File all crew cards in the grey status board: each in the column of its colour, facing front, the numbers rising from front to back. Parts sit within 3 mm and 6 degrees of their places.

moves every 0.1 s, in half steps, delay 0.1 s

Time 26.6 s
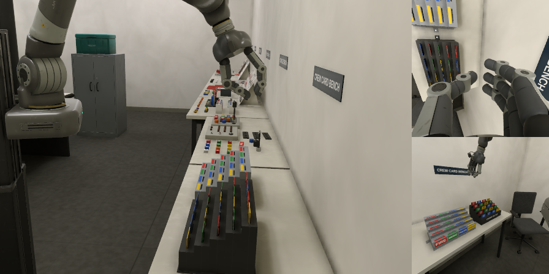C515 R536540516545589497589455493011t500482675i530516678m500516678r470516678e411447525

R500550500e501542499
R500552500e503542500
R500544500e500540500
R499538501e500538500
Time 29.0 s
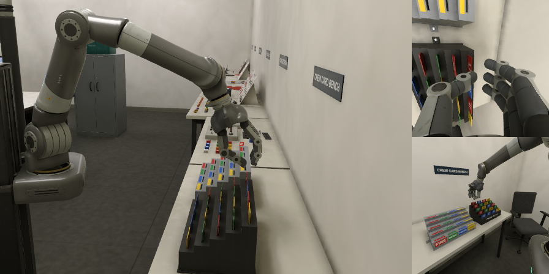C515 R536590516545589497589455493011t500482675i530516678m500516678r470516678e411497525

hold
hold
hold
R499508501
R497516500
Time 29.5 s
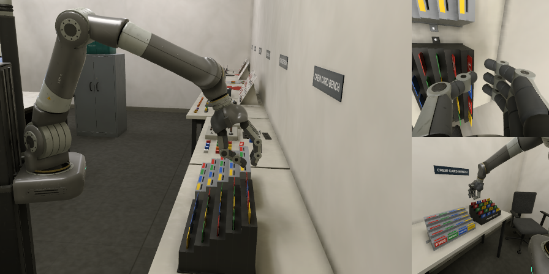C515 R536590516545589497589455493011t500482675i530516678m500516678r470516678e411497525

R499522499500502500500
R500524500
R500526500
R500526500
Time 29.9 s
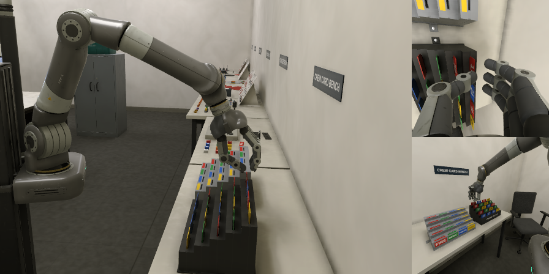C515 R536596516545589496589455492011t500482675i530516678m500516678r470516678e413498525

R500526500
R500526500
R499522501
R499516501
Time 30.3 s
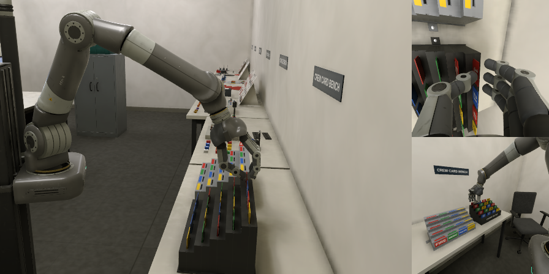C515 R536601516545589496589455493011t500482675i530516678m500516678r470516678e415499524

R500510500
hold
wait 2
R500500500t500504500i500496500m500496500r500496500
R500502500
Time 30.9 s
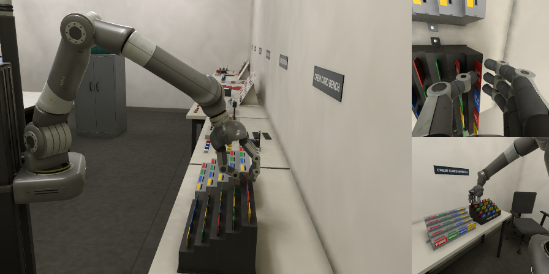C515 R536602516545589496589455492011t500482675i530516678m500516678r470516678e415499524

Ri500496500m500496500r500496500
Rt500504500i500496500m500496500r500496500
Ri500496500m500496500r500496500
R500498500t500504500i500495500m500496500r500496500
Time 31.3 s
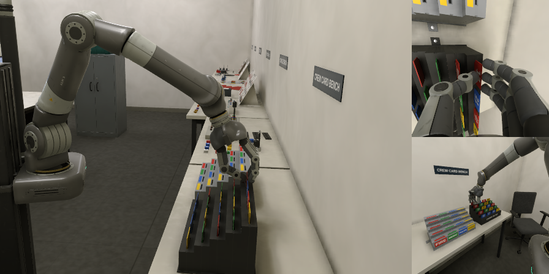C515 R536603516545589496589455492002t500486675i530511678m500511678r470511678e415499524

R501492499500500508500t500501500i500499500m500499500r500499500
R503484500501500518500t500505498i500499499m500498499r500498499
R506476500502500526500t500509496i500497498m500496498r500496498
R507468499502500531500t500511495i500496498
